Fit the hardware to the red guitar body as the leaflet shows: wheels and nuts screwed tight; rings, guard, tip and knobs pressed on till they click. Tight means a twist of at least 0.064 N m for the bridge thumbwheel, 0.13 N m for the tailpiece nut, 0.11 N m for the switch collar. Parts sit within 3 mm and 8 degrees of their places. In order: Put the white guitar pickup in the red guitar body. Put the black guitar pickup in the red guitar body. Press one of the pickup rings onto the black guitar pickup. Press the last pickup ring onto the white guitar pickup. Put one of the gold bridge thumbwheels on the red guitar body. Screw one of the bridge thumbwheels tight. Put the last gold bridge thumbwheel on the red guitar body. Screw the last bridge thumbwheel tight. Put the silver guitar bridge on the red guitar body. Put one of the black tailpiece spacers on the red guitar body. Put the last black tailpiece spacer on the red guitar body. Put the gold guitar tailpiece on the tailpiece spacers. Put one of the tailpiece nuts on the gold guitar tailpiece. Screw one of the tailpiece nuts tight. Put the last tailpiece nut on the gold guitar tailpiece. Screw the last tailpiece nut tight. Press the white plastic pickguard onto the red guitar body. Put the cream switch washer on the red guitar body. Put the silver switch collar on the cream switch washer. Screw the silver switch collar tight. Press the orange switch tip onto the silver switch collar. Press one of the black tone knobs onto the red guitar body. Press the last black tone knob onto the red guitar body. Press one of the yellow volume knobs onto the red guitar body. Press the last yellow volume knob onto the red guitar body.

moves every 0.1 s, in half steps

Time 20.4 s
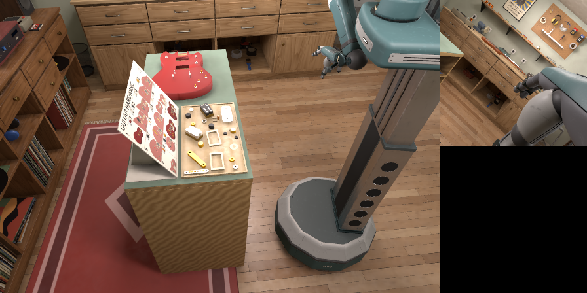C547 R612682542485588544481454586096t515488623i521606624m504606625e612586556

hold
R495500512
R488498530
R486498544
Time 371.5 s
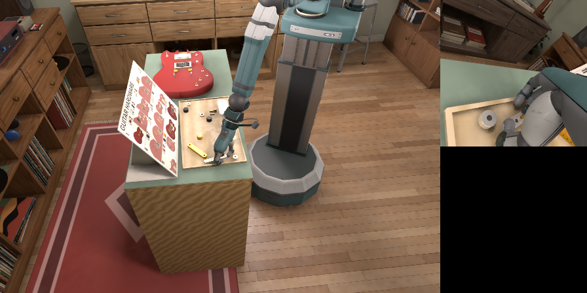C547 R502722436504600496433500426013t517526606i518566607m506543574e545595499

R500502473
R500502473500496500500i499503501
R500502473
R500502473
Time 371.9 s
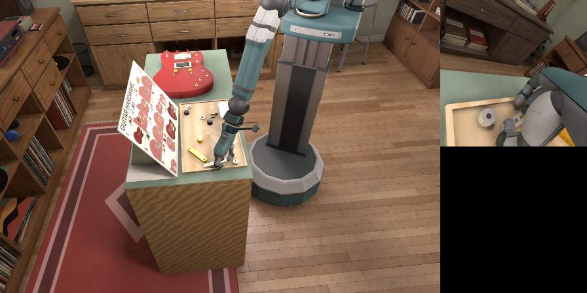C547 R502722431504600496435500424014t517526606i517566607m506543574e546598498

R502502474500498500500i499503502
R501502479
R501502484500498500500i499503502
hold
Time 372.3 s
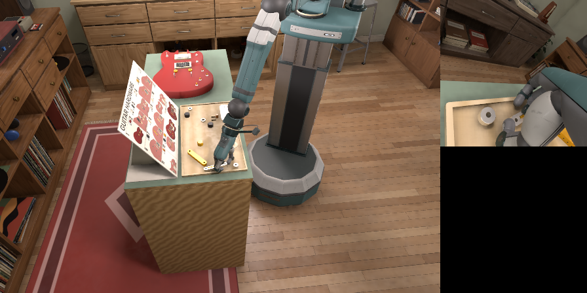C547 R502721427504600496435499424014t517526606i517567608m506543574e547600497

hold
hold
R501498501504494504500i499503501
R503492506507486507500
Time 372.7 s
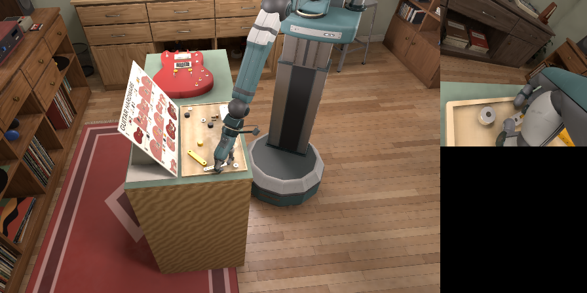C547 R502721427503600497436499423014t517526606i517568608m506543574e547600497

R505494507510478512500
R506496511512472517500
R508502515512470519500i500499499
R506502517512470519500i500498499
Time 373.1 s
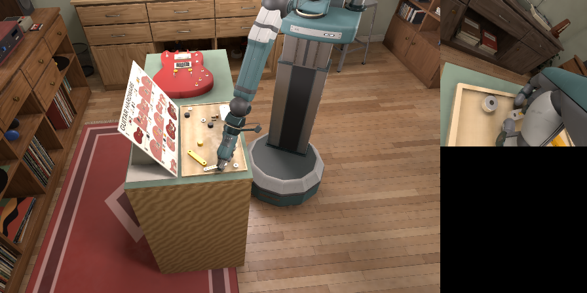C547 R502721429494600503449500414015t517526606i517570609m506543574e548597497

R501502520511470521500
R498502523509472522500
R498502526506478520500i500499500
R498502526505484515500
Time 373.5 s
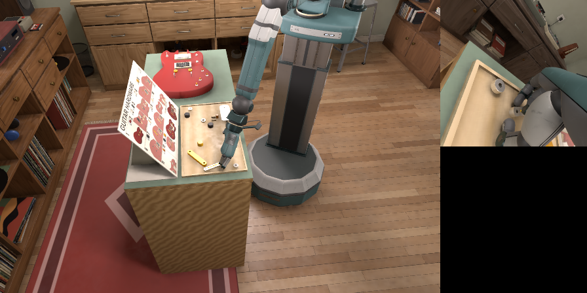C547 R502721434476597507469500405015t517526606i517568608m506543574e548595498

R497502527505490510500
R495502528503494506500
R493500529502500504500
R490500526
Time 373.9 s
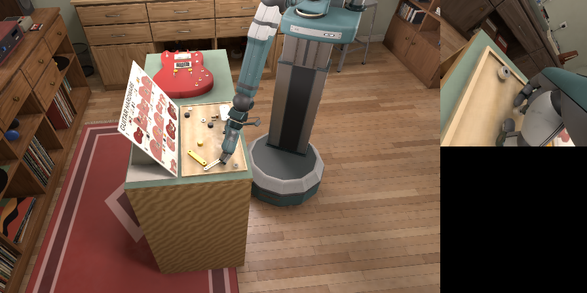C547 R501721440471595508474500403014t517526606i517568608m506543574e547593499

R488502525500504500500
R488502522500506500500
R491500516
hold
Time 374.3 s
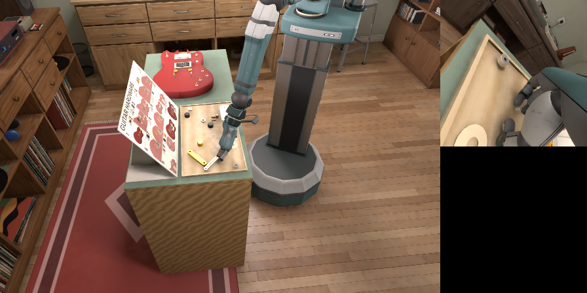C547 R499721444471595509471500404014t517526606i517568608m506543574e545592500

hold
hold
R500480500
R503456506
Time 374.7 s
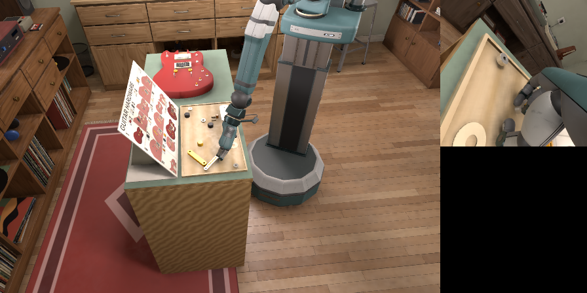C547 R499720444471595509471500404014t517526606i517568608m506543574e545591501

R518434522500500500500
R530428538
R537434545
R534444545
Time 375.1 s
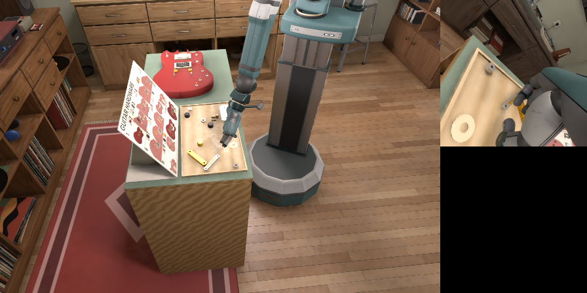C547 R504706450470595508471499404014t517526606i517568608m506543574e548576504

R527462536
R516476523
R506490511
hold
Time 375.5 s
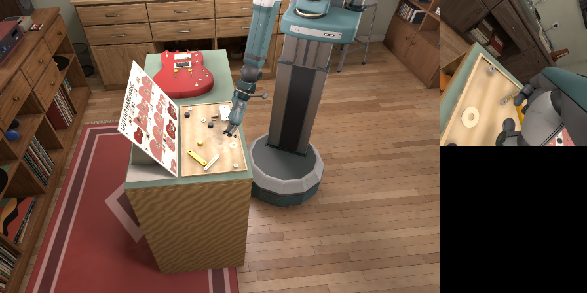C547 R508701456471595509471500404014t517526606i517568608m506543574e550568506

R500500500
hold
hold
hold
B500500503
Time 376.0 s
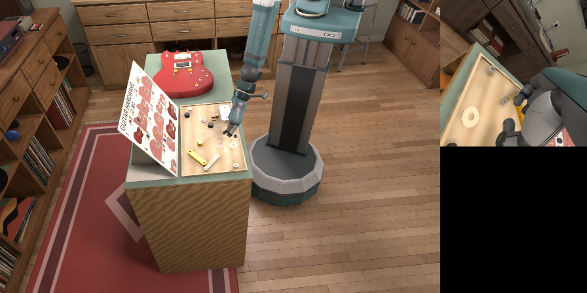C547 R508701456471595509471500404014t517526606i517568608m506543574e550568507

B500500513
B500500529
B500500544
R503500500 B500500557
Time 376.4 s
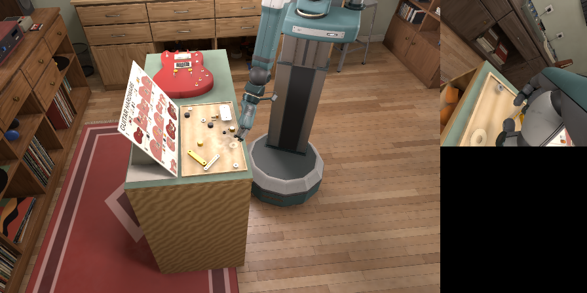C547 R520701448470595506480500402014t517526606i517568608m506543574e555568503

R503500500 B500500567
B500500574
B500500576
B500500576
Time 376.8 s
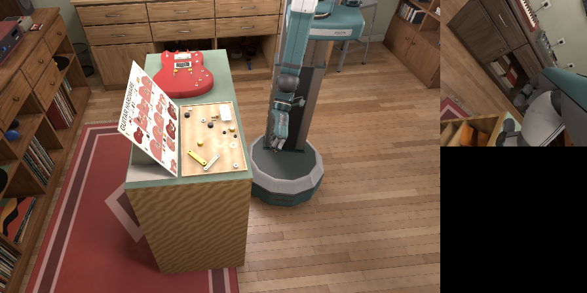C547 R550701433470595500501500400014t517526606i517568608m506543574e572568495

B500500572
B500500565
B500500555
B500500542
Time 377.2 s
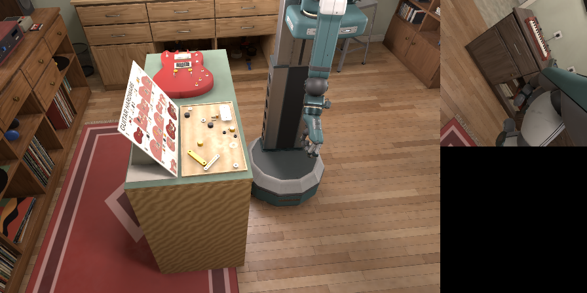C547 R576701426470595494519500402014t517526606i517568608m506543574e588568490

B500500527
R499500499 B501500512
R497500500 B504500502
B511500499
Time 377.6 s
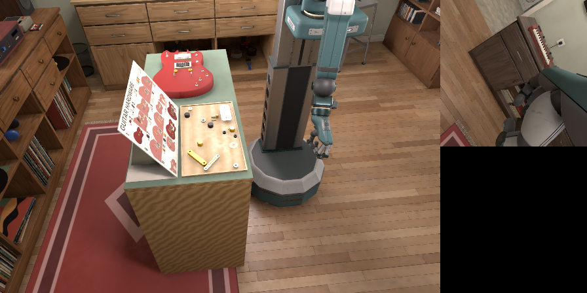C547 R581701424470595493522500402014t517526606i517568608m506543574e593568489

B521500499
B530500499
B538500499
B546500500
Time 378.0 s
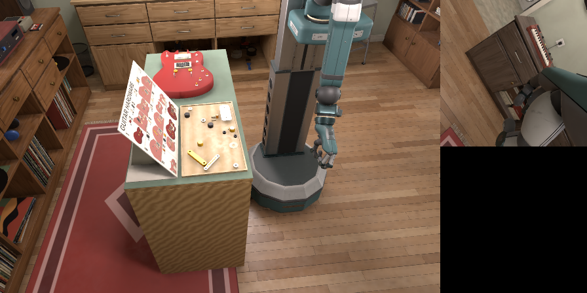C547 R582701411470595493522500402014t517526606i517568608m506543574e593568478

R499500499 B553500500
B559500500
B564500500
B568500500
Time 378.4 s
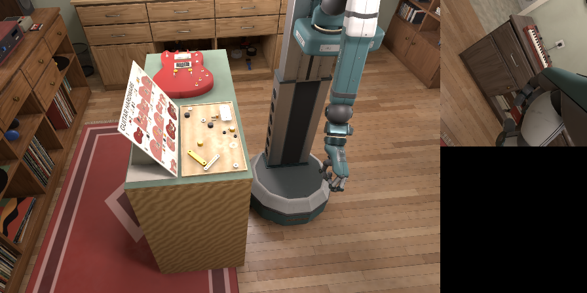C547 R584701386470595493522500402014t517526606i517568608m506543574e595568454

B571500500
B573500499
B575500499
B574500499
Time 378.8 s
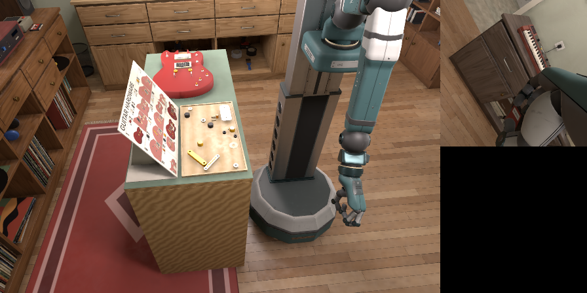C547 R586701356470595493522500402014t517526606i517568608m506543574e598568424

B573500500
B571500500
B567500500
B563500500
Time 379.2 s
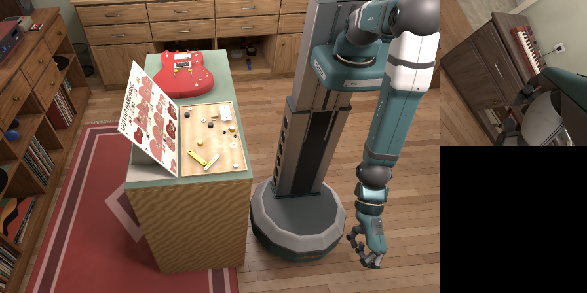C547 R588701327470595494522500402014t517526606i517568608m506543574e600568395

B558500500
B552500500
B544500499
B536500499
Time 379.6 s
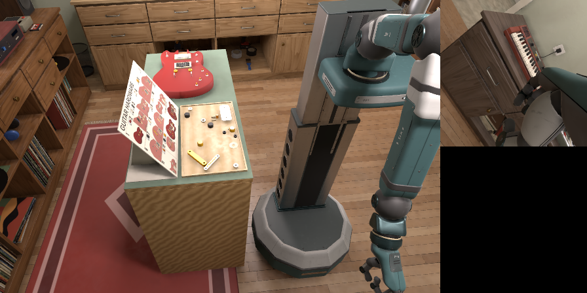C547 R590701308470595494522500402014t517526606i517568608m506543574e602568373

B528500500
B520500500
B511500500
B503500498
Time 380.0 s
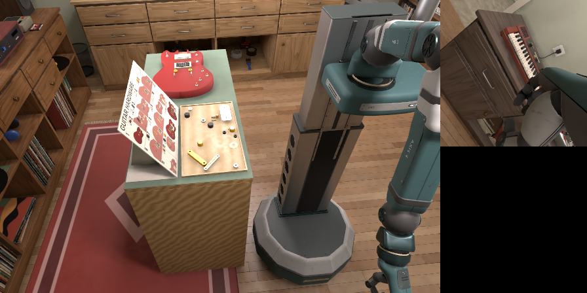C547 R590701299470595494521500402014t517526606i517568608m506543574e602568364

B500500494
B499500487
B500500480
B500500472
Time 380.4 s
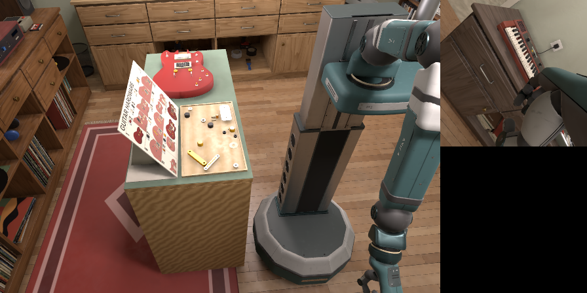C547 R584701301470595495517500402014t517526606i517568608m506543574e599568365

B500500465
R499500501 B500500459
B500500453
B500500447
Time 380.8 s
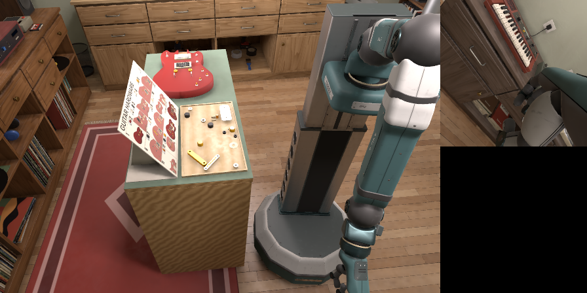C547 R565701306469595498505500400014t517526606i517568608m506543574e589568367

R499500499 B500500441
B500500436
R499500501 B500500431
R499500501 B500500427
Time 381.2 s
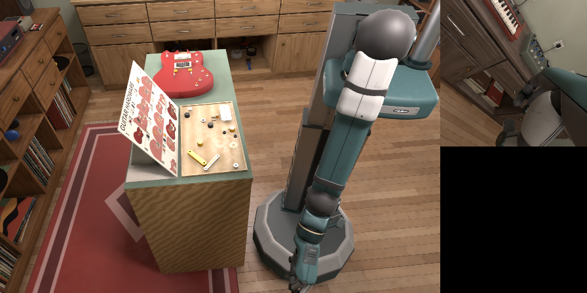C547 R538701318470595504486500401014t517526606i517568608m506543574e574568373

B500500423
B500500419
B500500416
B500500414
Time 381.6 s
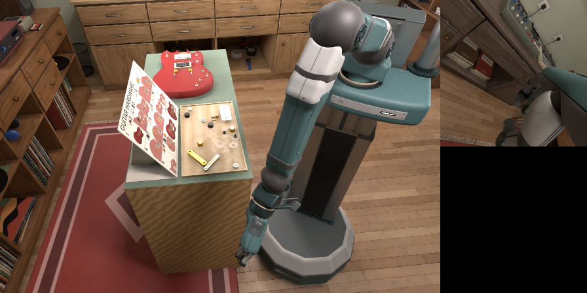C547 R508701339471595511464500407014t517526606i517568608m506543574e556568384

B500500412
B500500411
B500500411
B500500411
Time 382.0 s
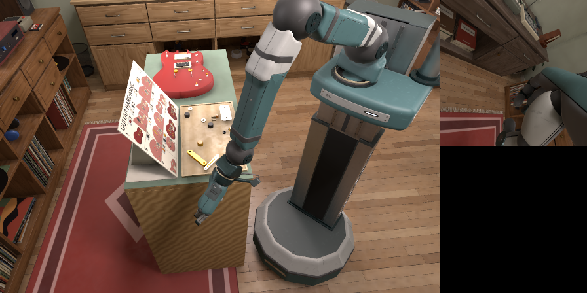C547 R482701369475595518441500419014t517526606i517568608m506543574e540568401

B500500411
B500500412
B500500413
B500500416
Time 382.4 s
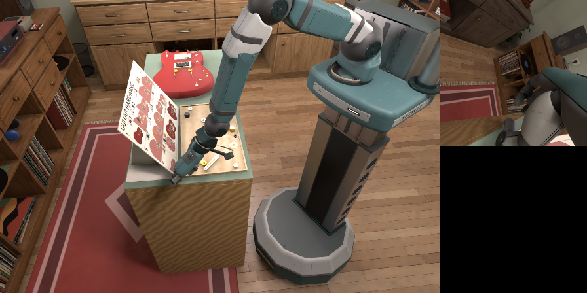C547 R465701405481595524423500436014t517526606i517568608m506543574e529568421

B500500419
B500500423
B500500426
B500500430
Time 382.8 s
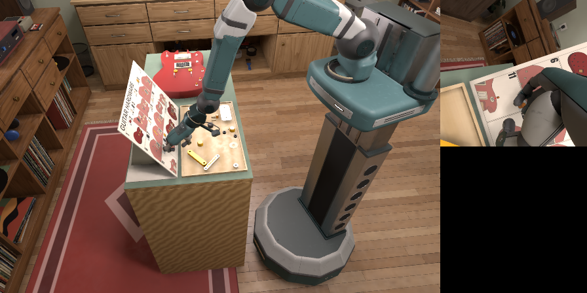C547 R458701439486595527411500455014t517526606i517568608m506543574e524568441

B500500435
B500500441
B500500447
B500500452
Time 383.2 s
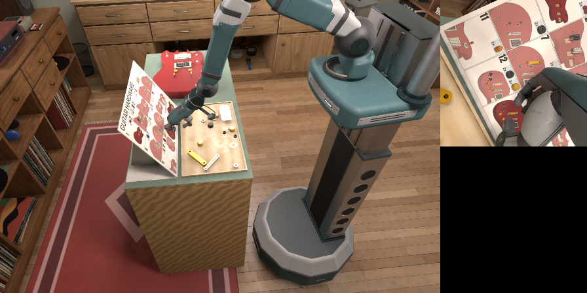C547 R458701465491595529405500470014t517526606i517568608m506543574e523568457

R500500500 B500500458
B500500465
B500500472
R501498499 B500500479
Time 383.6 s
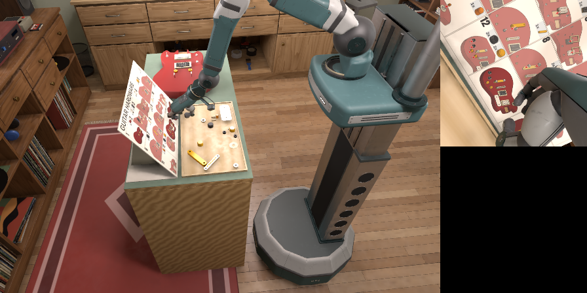C547 R459701480494595530402500479014t517526606i517568608m506543574e524568467

B500500486
R500500497 B500500493
hold
hold
hold
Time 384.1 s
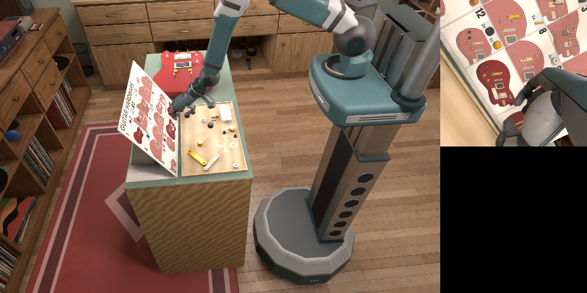C547 R460701482494595530402500481014t517526606i517568608m506543574e524568469

R511504485491508498500i500499499
R520508469483516498500t500503499i500497498m500500499
R527512456477522498500t500501500i500498500m501500500
R529512454474524498500t500503499i500497499m500500498
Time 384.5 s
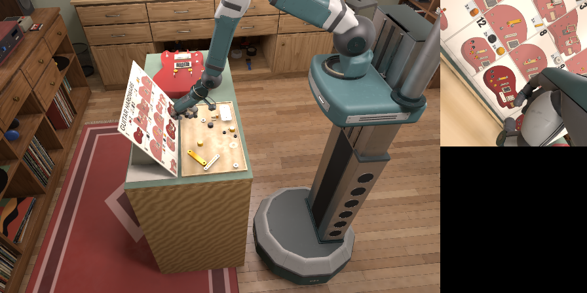C547 R463702477498598521400500490012t517528606i517566607m506543574e524568467

R531514452474524498500t500499501i500501501m500500501
R531514452476524500500
R532514451475524501500
R531514449475524501500
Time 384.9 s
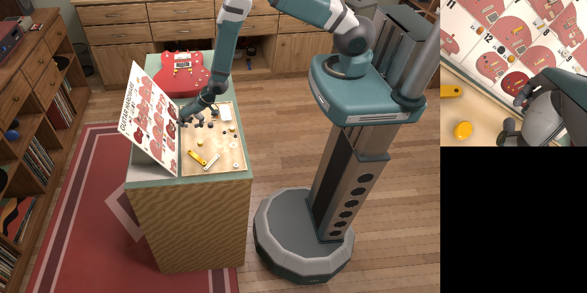C547 R470705466500600503400500508013t517527607i517567608m506543574e523568463

R531514452475524504500
R532514451475524504500
R533512449475524507500
R532514448475522507500
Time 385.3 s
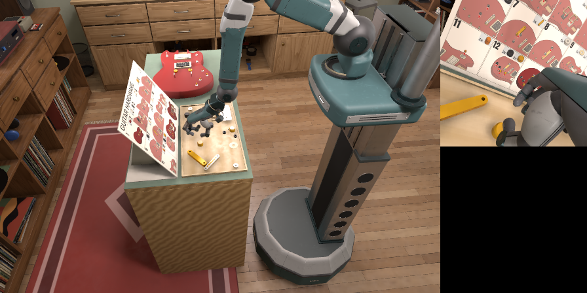C547 R476708455496599485403500525013t517527607i517567608m506543574e522569458

R533516449473522508500
R533516449473522508500
R532514451474520511500
R532514451472518512500
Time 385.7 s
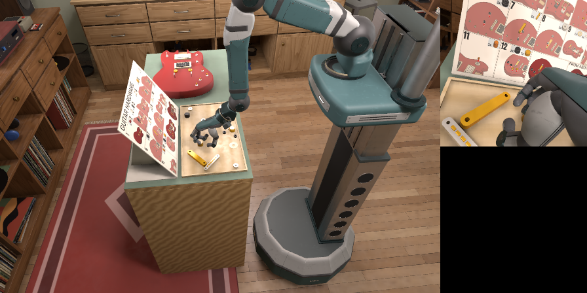C547 R482711445486594469408500540013t517527607i517567608m506543574e520574453

R529514451472518512500
R528512452474516514500
R525512461476512514500
R520508469481508512500
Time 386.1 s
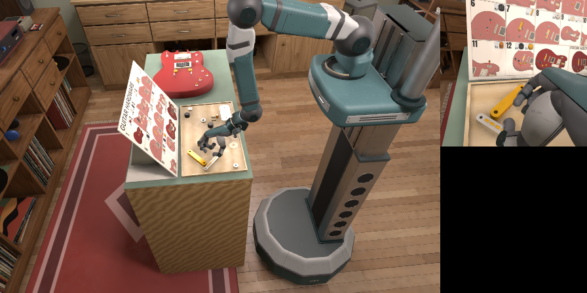C547 R488713435474585454413500550013t517527607i517567608m506543574e517582446

R512504481488504508500
hold
hold
hold
hold
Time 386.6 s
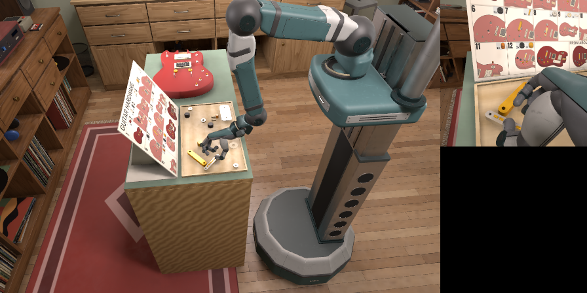C547 R489713432470581450414500552013t517527607i517567608m506543574e517585444

hold
R499502499
hold
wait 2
R500518503
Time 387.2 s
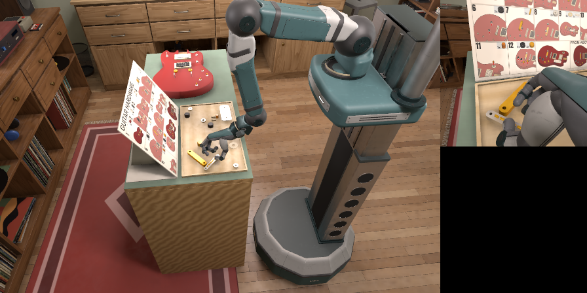C547 R489714432470581450414500551013t517527607i517567608m506543574e517586444

R499536504501500499500
R499540504
R500530503
R501518501
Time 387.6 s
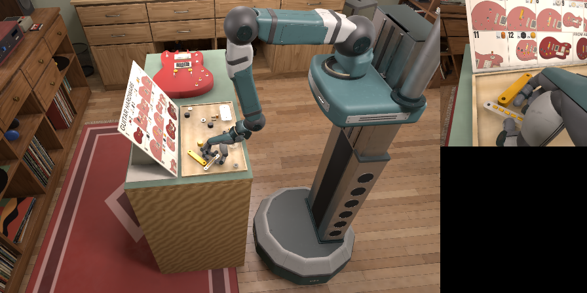C547 R489721433470582451414500552013t517527607i517567608m506543574e515592445

hold
hold
hold
Rt500505500i500495500
hold
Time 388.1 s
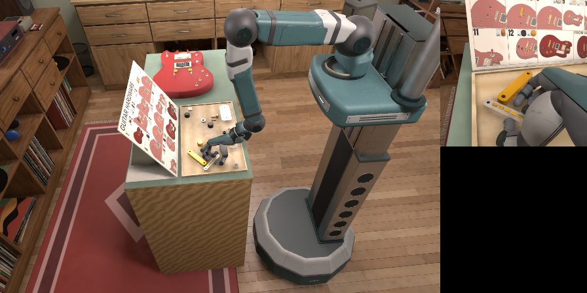C547 R489721433470582451414500551012t517528607i517566608m506543574e515593445

Ri500495500
Ri501495500
Rt500497500i501495500
Ri501495500
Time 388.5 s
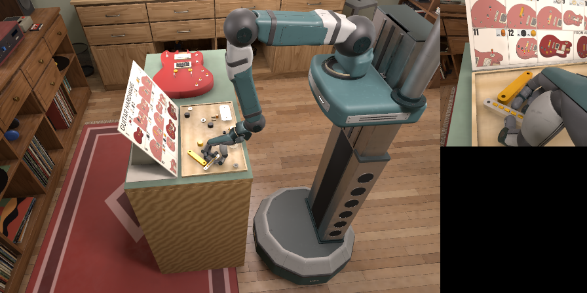C547 R489721433470582451414500551006t517531607i518559608m506543574e515593445

Ri500495500
Ri500495500
Ri500495500
Rt500503499i500499499m500500499
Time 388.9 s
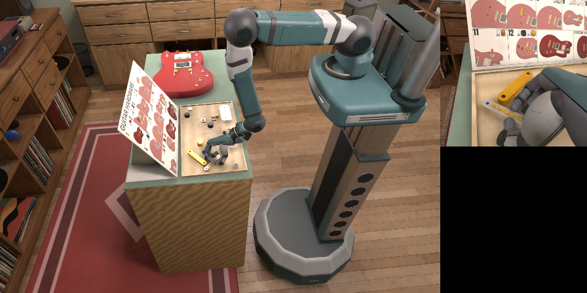C547 R489721433470582451414500552006t517528607i519555609m506543574e515593445

Ri500499498m500500497
hold
Rt501503499i501497498m500500497
Rm500500497
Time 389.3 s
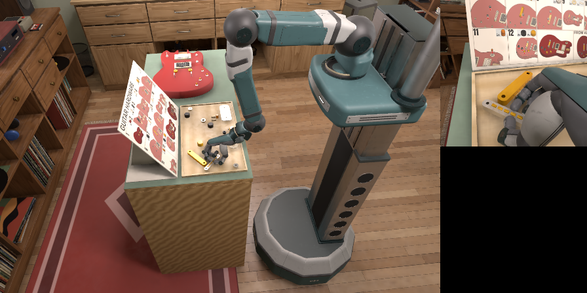C547 R489721433470582451414500552004t518531607i519556608m506543571e515593445

Rt500502499m500500497
Rm500500497
hold
Ri500496498m500501498
hold
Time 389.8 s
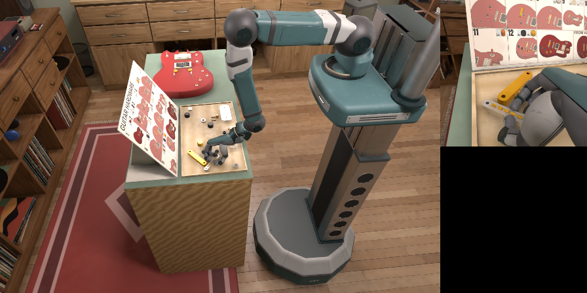C547 R489721433470582451414500552004t518531607i519556608m506544567e515593445

Rt500504498i501494497m500501498
Ri501493497m500500498
Rm500500497
R500498500
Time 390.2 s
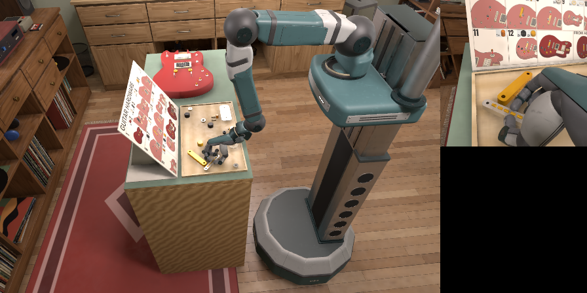C547 R489721433470582451414500551004t518532607i518556609m507544565e515593445

R500496500
R500492500
R500490500
R500486500
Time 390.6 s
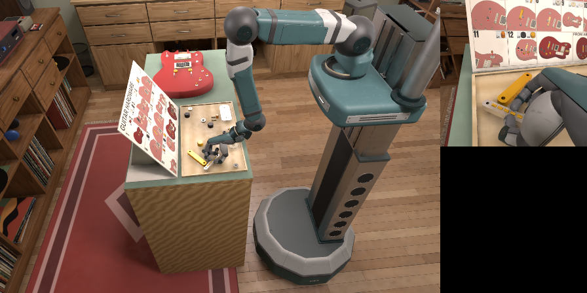C547 R489720433470582451414500552003t518532607i518557609m506544564e515592445

R500488500
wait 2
R500500500
hold
R498490509500502500500
